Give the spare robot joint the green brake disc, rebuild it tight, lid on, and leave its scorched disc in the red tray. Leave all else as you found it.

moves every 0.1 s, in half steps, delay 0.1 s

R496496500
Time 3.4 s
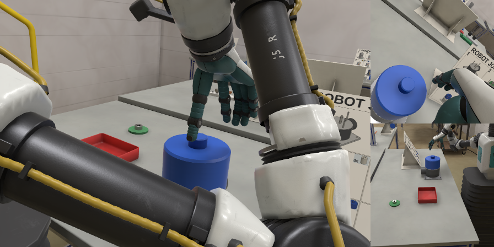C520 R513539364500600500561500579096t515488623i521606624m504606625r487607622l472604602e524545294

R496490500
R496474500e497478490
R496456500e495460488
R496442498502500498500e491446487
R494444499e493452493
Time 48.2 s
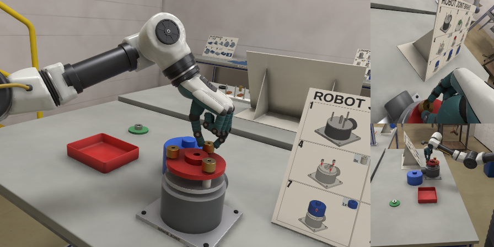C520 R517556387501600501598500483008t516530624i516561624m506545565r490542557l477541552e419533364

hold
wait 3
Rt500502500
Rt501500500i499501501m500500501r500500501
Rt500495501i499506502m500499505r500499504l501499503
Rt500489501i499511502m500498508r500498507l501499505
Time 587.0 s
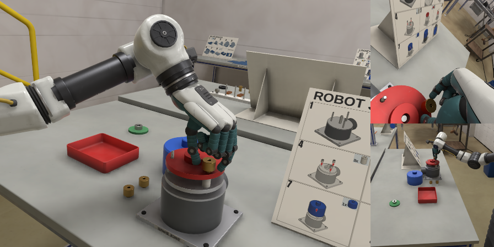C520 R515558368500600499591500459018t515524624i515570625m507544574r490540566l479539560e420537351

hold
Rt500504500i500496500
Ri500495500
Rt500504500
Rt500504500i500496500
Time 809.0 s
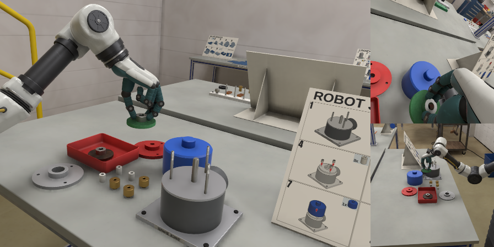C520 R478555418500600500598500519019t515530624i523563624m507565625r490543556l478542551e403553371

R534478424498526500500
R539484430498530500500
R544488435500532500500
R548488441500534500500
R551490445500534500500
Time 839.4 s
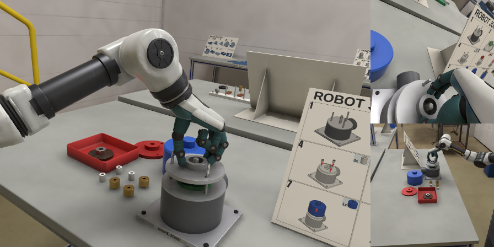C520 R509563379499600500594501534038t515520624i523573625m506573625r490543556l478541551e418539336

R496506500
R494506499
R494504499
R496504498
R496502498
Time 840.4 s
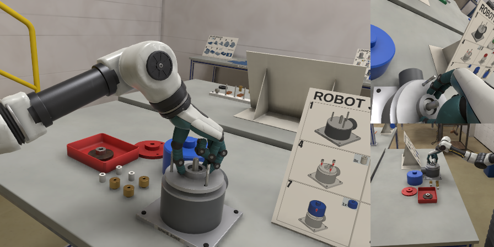C520 R509567379499600500594501534038t516520624i523573625m506573625r490543556l478541551e417540336

R496502500
R496502500t502527493i499488498
R496494500
hold
hold
hold
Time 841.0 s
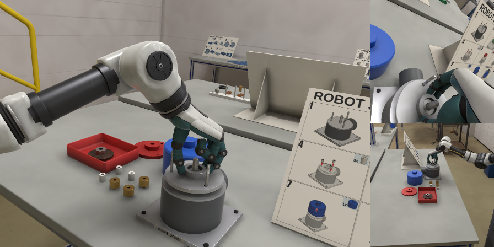C520 R509567379499600500594501534038t515520624i524573625m506573625r490543556l478541551e417540336

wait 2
R496496500t501515497i499493499m500492498
Rt500501500i500499500m500499500
Rt500498500i500502500m500502500
Rt500496500i500504500m500504500
Rt500492500i500508500m500508500r500499502l500499501
Ri500507500m500508500l501499503
R496496498t500496500i500504500m500503500r500498506l501498506
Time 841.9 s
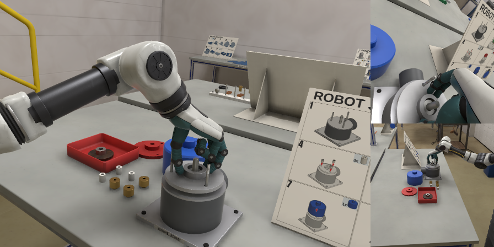C520 R509567379499600500594501534048t515515625i524577626m506578625r490542556l478541551e417541336

Rt500500499r500499504
Rt500501500
Rr500500502l500500502
hold
Rr500500502l500500502
Rr500500502
Rr500500502l501500502
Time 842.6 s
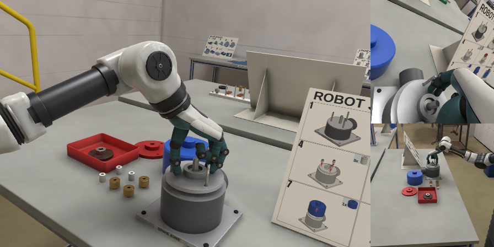C520 R509567379499600500594501534054t515512625i524581626m506581625r490541564l478539558e417541336

hold
Rr500500501
R496484500
R496472500
R498462500
R496460500
R496460498
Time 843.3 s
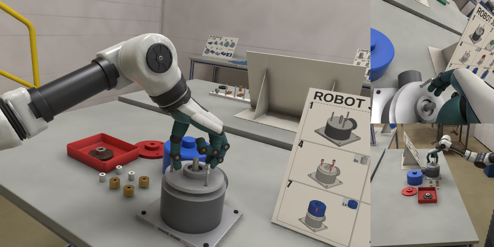C520 R509563379499600500594501534054t515512625i524581626m506581625r490541566l479539560e418539336

R496460498
R496460498
R496464500
R496474500
hold
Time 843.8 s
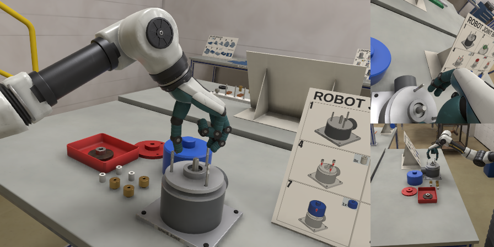C520 R509555379499600500594501534054t515512625i524581626m506581625r490541566l479539560e419536337

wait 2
Rm500499500
Rt500495501i498506501m499489496
Rt500487501i495515501m499474483
Rt500480499i493521499m499467464
Rt500481498i493517497m500476459
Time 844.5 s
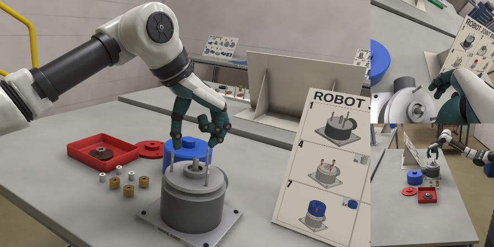C520 R509553379499600500594501534057t515507626i522589627m506569620r490541566l479539560e420536338

Ri498509497m501488472
Ri498503499m501496487
Rm501498493
Rm500500495
hold
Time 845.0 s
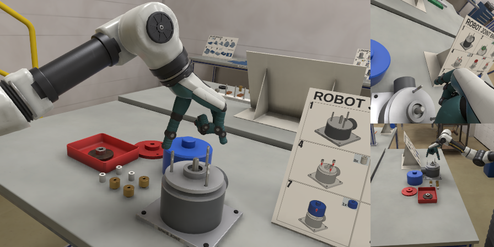C520 R509553379499600500594501534071t515488623i516606624m506543577r490541566l479539560e420536338

R490492505t501515501i500490501
R474488519500496498500t501516501i500489501
R459486534500492498500t500514501i500486501
R448494546500488500500t500512500i500487500
R443504552500484500500t500514500i500487500
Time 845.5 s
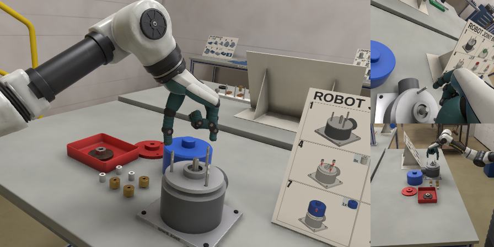C520 R505552383500600500593500537051t516503624i515594625m506544574r490541566l479539560e419537337

R439514554500482500500t500513500i500488500
R439518552500482500500t500511500i500488500
R441518550500482502500t500509500i500488500
R443522548500484502500t500501500i500499500
R445528548502484500500t500505499i500494499m500500499l500500499
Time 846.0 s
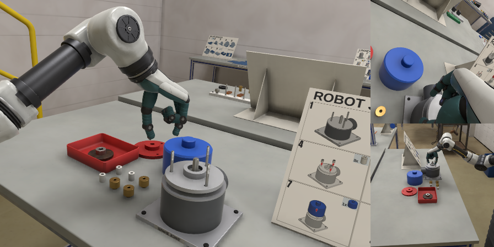C520 R491556396500600499587500549023t515520625i515574625m506543574r490541566l479539560e415544338

R446542546502486500500t500502500i500497500m501500500l500499500
R452550541500490500500t500504500m500500501l500499500
R458558539500494500500t500504499i500496499m500500501l500501500
R458560537500494500500t501515497i502486497m500500497r500500498l500501498
R461560532500494500500t500504499i500496499m500500499r500499500l500501500
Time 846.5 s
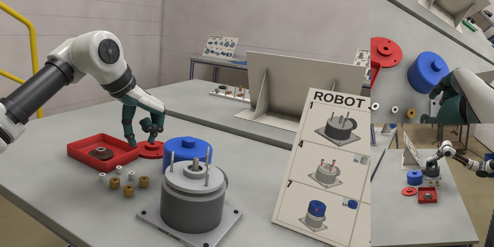C520 R479567407500600500582500558016t515525624i516569625m506543575r490541566l479539560e407554342

R470558523t501510498i501491498m500500498r500500498l500500499
R481556514500498500500t499492502i498508502m500500502r500500502l500500501
R492546505r500500501
R496534502
hold
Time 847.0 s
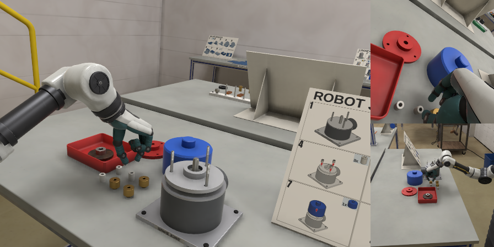C520 R473582412500600500580501560011t515529624i515566625m507543574r490540566l478539559e399562345

hold
hold
hold
hold
R498502500
R498506500
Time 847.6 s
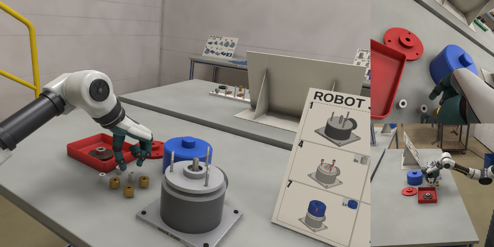C520 R473585412500600500580500560016t515525625i515568625m507543574r490540566l478539559e399563345

R498510500
R500508500
R500508500
R498508500
R496510500
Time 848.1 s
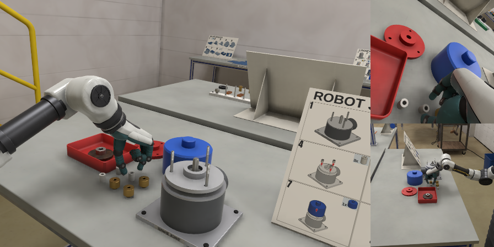C520 R474588412500600500580500560016t515525625i515568625m507543574r490540566l478539559e398563345

R496510500
R498510500
R498508500
R498506502
hold
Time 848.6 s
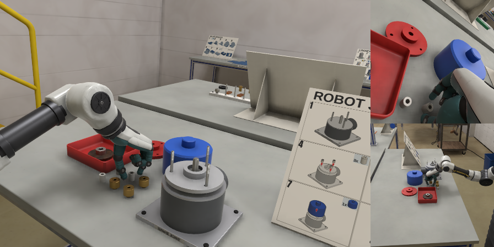C520 R474591412500600500580500560016t515525625i515568625m507543574r490540566l478539559e397564346

R498498500
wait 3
Rt500506500i500495500
hold
Rt500506500i500495500
Rt500505500i501495500
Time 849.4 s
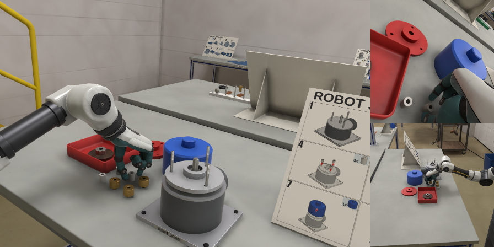C520 R474591412500600500580500560010t515529625i515565625m507543574r490540566l478539559e397564346

Rt500504499i500496499m500500499
Rt500502500i500497500m499500500
Rt500503499i500496499
Rt500507498i501492498m500500497r500500497l500500498
Rt501509497l501500497
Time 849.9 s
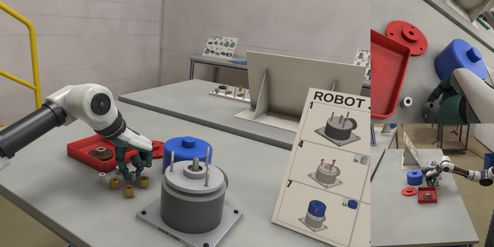C520 R474591412500600500580500560004t515533624i515560625m506543574r490540566l478539559e397564346

Ri501492498r500500497
Rm500500497r500500497l501501498
Rt501507498m500500497l501500498
Rm500500497r500500497l500500498
Rm500500497r500501497l500500498
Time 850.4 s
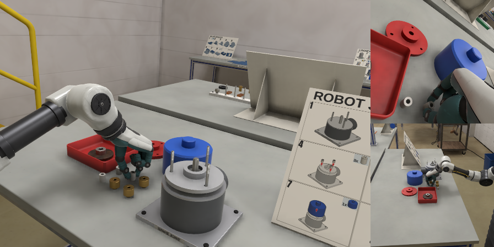C520 R474591412500600500580500560002t515535624i516559625m506544569r490540561l479540556e397564346

hold
Rm500500497r500501497l500501498
hold
Rt500506499i501493498m500500497r500501498l500501498
Rm500501498
Ri501494498r500501499
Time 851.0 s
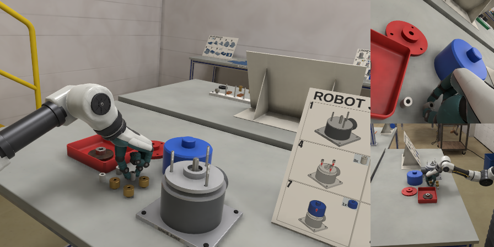C520 R474591412500600500580500560002t515535624i516559625m507544565r490541557l478541552e397564346

R498488500t501505499i501496499m500500501r500501501
R500468500t501504499i501497499m500500502r500500502l500500502
R502444500t501503499i500498499m500499503r500499503l501499502
R506426495500502500500t501502499i500498499m500499503r500499503l501499503
R513422489500508500500t500502499i500498499m500499503r500499503l501499503
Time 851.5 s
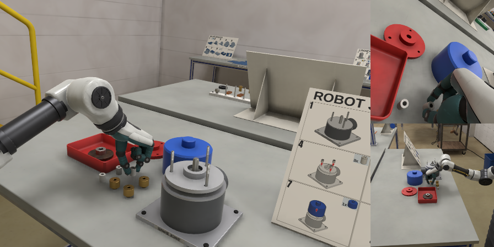C520 R474586412500600500580500560003t515534624i516560625m507544566r490542558l478541553e398563346

R524426479500518500500t500504499i500496499m500500503
R536432474500526500500t500508498i501492498m500501500r499500500l500501500
R544434473500528500500m500501498r500501498l500500498
R546434473500528500500t501508498m500500497l500500498
R544434473500528500500i501492497m500500497r500501497l500500498
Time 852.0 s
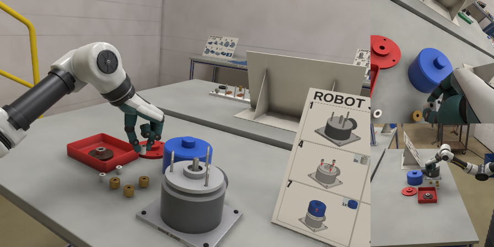C520 R481570408499600500588501547002t515535624i516559625m507544568r490541560l479541555e406556348

R541436472500528500500t501507498i501493498m500500497l500501498
R543436471500528500500t501505498i501494498r500501498
R545440471498530498500t501506498m500501500
R546452473498530498500m500500501
R546464475500530498500t501508498i501493498
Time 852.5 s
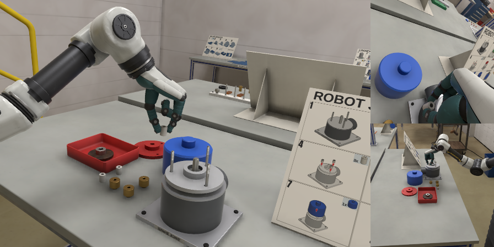C520 R494555401499600500597501524003t515534624i516559625m507544564r490543557l478541552e413546354

R547474473500532500500i501492498m500500499
R549480469500532500500r500500499l500500499
R547484471498532498500
R549484471498532498500
R549484473500532498500t500505499i501494498
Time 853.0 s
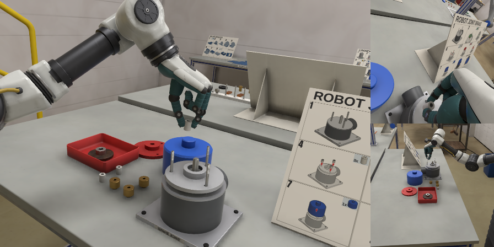C520 R506549394499600500600501497002t515535624i516559625m507545564r490543557l478541551e417537362

R544490475500526498500t500504499i501496498m500500501r500500501l501500501
R528506483500518498500t500503500i500497499m500500503r500499502l501500502
R511514491i500498499m500499504r500499503l501499503
R502510496t501507498i501494498
Rt501506498m499500500l500500501
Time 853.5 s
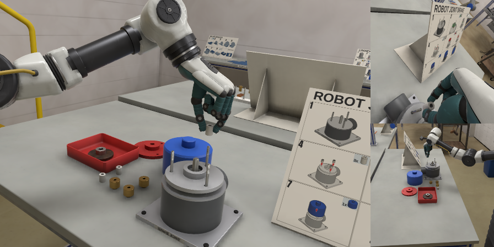C520 R516549389499600500598501478003t515534625i516560625m507544566r490542558l479541553e420528368

R496496500500502498500i501495499
R496494500t501506498i501494498
Rt501508498i501492498m500500499r500500499l500500499
Ri501491498m500500498r499501498l500501498
R496498498t501509498
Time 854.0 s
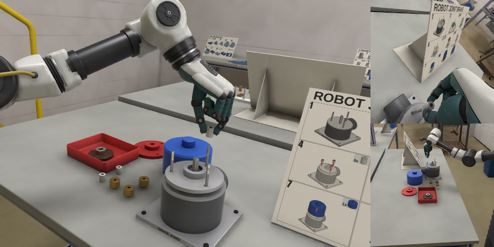C520 R516550389500600500597500478002t515535624i516559625m506544566r490542559l479541554e420528368

R496502496t501507498i501493498m500501498r500501498
R495508494t501506498i501494498
R497510494t500504499i500496499m500500501r500500501l500499501
R498512496t500503499m500499503r500499502
R496512498i500497499m500499504r500499503l501499502
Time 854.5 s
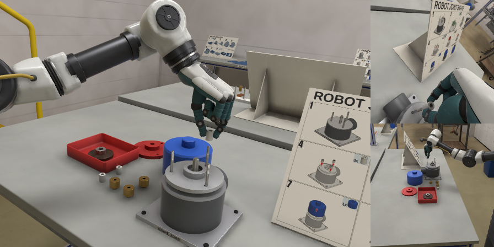C520 R516552388500600500597500478003t515534624i516559626m506545564r490543557l478541552e420530367

R494512501t500503499m500499504r500499503l501499503
R496506500t500502499i500498499
Rm500500503r500499502l500499502
Rt500502500r500499502l500500502
Rt501506499i501495499l500500501
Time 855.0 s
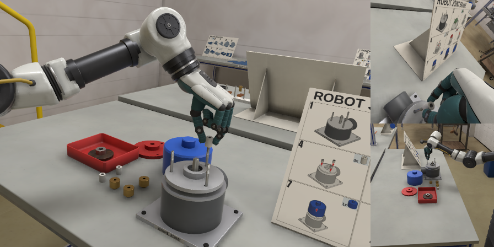C520 R516555388500600500597500478003t515534624i516560625m506543569r490541561l479540556e419531366

Rt501509498i501492498m500500498r500501498l500501499
R496496498m500500497r500500497l500500498
R496498498t500506498i501493498m500500497r500500497l500501498
Rt500505499i501495499m500500498r500501498l500501498
R496500498t500504499i501496499r500501500l500500499
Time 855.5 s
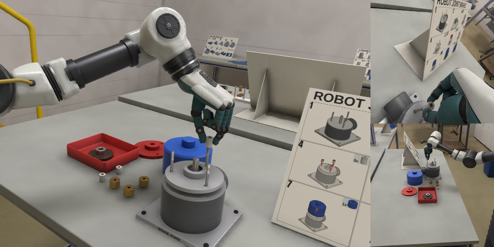C520 R516555388500600500597500478002t515535624i516559626m506544568r490541560l478540555e419531366

Rt500503499i500497499m500500501l501499501
R496500498m500500502r500500502
R496500500r500499502l500500502
Rt500503499i500498499m500500502r500499502
R496500500m500500502l500500502
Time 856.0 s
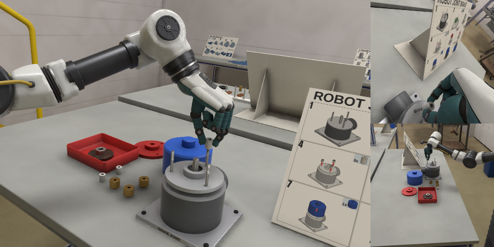C520 R516556388500600500597500478003t515534624i516559626m506544569r490541561l479540555e419532366

Rt500502500m500500502r500500501
R496500498t501504499i501496499r500500501
Rt501508498i501491498m500500499r500500499l500500499
R496498498i501492498m500500497r500500497l500500498
R496498500t500506498i501493498
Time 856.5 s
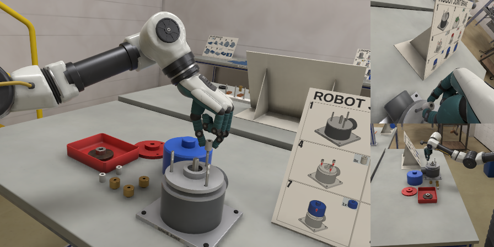C520 R516557388500600500597500478002t515534624i516559625m507544571r490541563l479540557e419532366

Rt500505499i501495499m500500497r500501498l500501498
R496500500t500504499i500496499m500500499
Rt500504499i500497499r500500501
Rt500503499m500500502l501499501
Ri500498499r500500502l501499502
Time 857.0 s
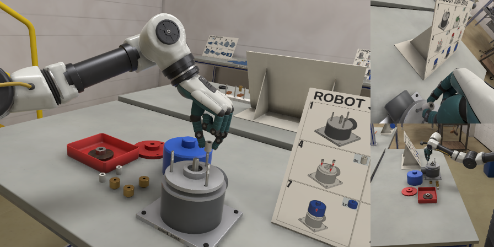C520 R516557388500600500597500478003t515534624i516559626m507544567r490541560l478541554e419532366

Rm500500502r500500502
Rm500500502l500500502
Rt500502500
R496500500t500503499r500500501
R496504498t501504499i501496499
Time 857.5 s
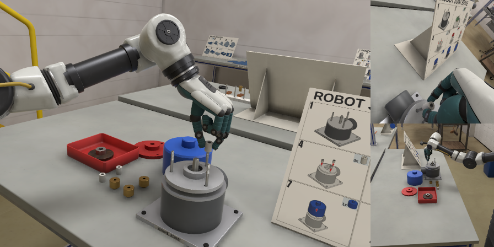C520 R516557388500600500597500478003t515534624i516560626m507544570r490541562l479540557e419532366

R496506498
R496504498
R496504498t500504499r500500499l500500499
R496506498m500500499
R498506498
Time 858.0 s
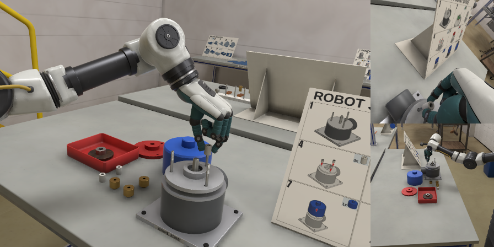C520 R516560388500600500597500478003t515534624i516560626m507544571r490541563l479540557e418533366

R498506496
R496504498
R496504498t500503499
R498506498i500497499
R498506498
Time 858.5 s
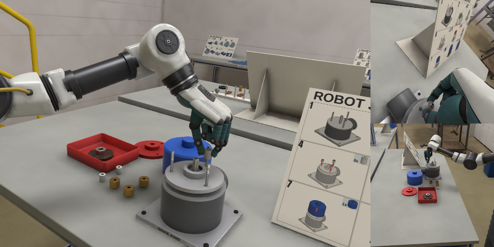C520 R516562388500600500597500478003t515534624i516559626m507544570r490541562l479540556e418534365

R496506498t500505499i500496499
R496504498t500509498i501493498m500500499r500500499l500500499
R496504498t500510498i501492498m500500497r500500497l500500498
R496504498t500508498i501493498
R496506498t500506498i501495498m500500497l500501498
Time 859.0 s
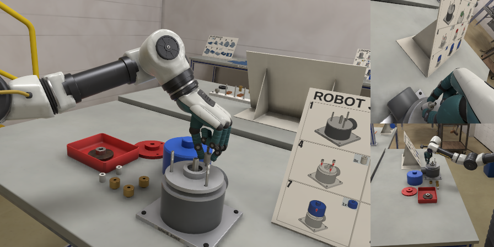C520 R516564388500600500597500478002t516534625i516559625m507544569r490541561l479540555e418535365

R496506498t500505499i501496499r499501499
R496506498t500504499m499500500r499501500
R496506498t500503499i500497499m500500502r500500501l501500501
R496504498i500497499m500500503r500500502l501499502
Ri500498499m500500503r500499502
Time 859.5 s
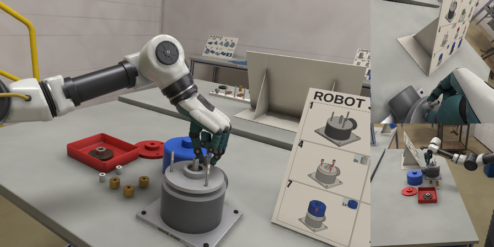C520 R516566388500600500597500478003t516534625i516559626m506544567r490541560l478541554e417536365

Rr500500502l500499502
Rt500505499i501496499
Rt500508498i501492498m500500499r500500499l500501500
Rt500505499i500496499m500500499r500500499l500500499
Rt500500499i499500500m501500500
R496496498t500497500i500502500m500500501
Rt500495500i500504500
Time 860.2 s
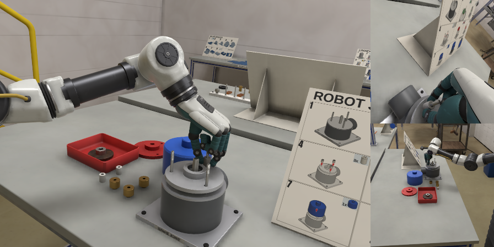C520 R516567388500600500597500478003t515534624i516560626m507544569r490541561l479540555e417536365

Rt500491500i500508499m499500501r500500501l500500501
Rt500493500i499510500m500500502r500500502l500500502
Ri499507500m500499503r500499503
Ri500502500m500500503r500499503l500500502
Ri500499500r500500502
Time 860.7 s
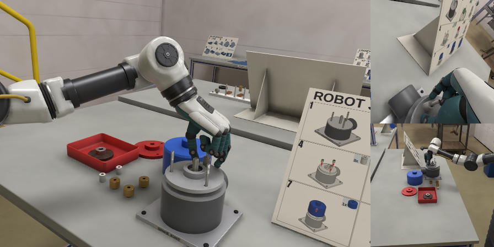C520 R516567387500600500597500478017t515525624i515570625m507543573r490540564l478540557e417536365

Rm500500502r500500502l500500502
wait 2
R496484500l501500501
R496470498
R498462498
R496464498
R496468500
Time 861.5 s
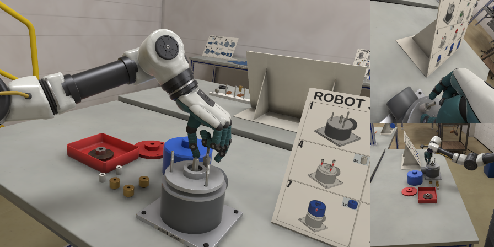C520 R516563387500600500597500478016t515525624i515569625m507543574r490540566l479539560e418535365

R494466499
R494466499
R496466500
R496476502
hold
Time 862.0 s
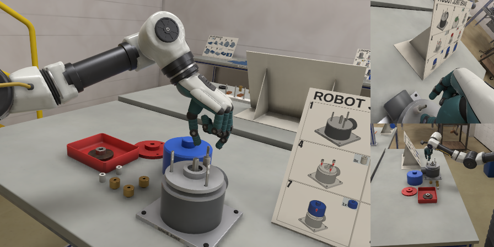C520 R516556387500600500597500478016t515525624i515569625m507543574r490540566l479539560e419532366

R496496500
hold
hold
R487484507500488500500
R476474517500476500500
R460474524500468500500
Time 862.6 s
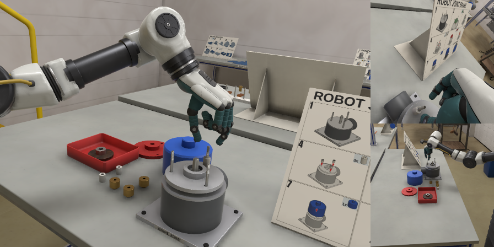C520 R516554388500600500598500480016t515525624i515569625m507543574r490540566l479539560e419532366

R451486529500466500500
R443498530500466502500
R441502532500466502500
R437504535500466500500
R435506537500466500500
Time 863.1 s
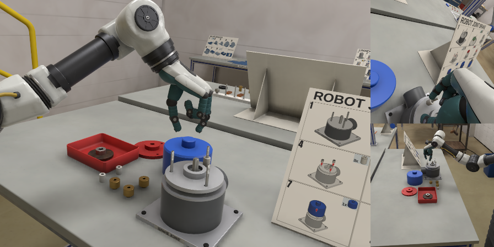C520 R504552395500600500600500508016t515525624i515569625m507543574r490540566l479539560e416540359

R433510537500466502500
R435514537502468502500
R435524535502472502500
R435536535500476502500
R439542534500480500500
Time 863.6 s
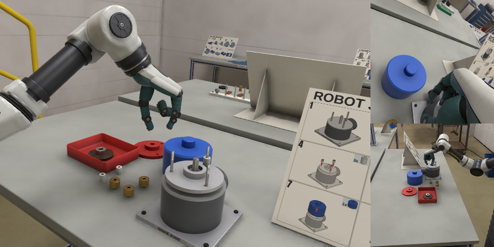C520 R488556405500600500594500535016t515525624i515569625m507543574r490540566l479539560e411549353

R445546534500480500500
R447548532500480500500
R447548530500480502500
R443548530502480500500
R443546532502480500500
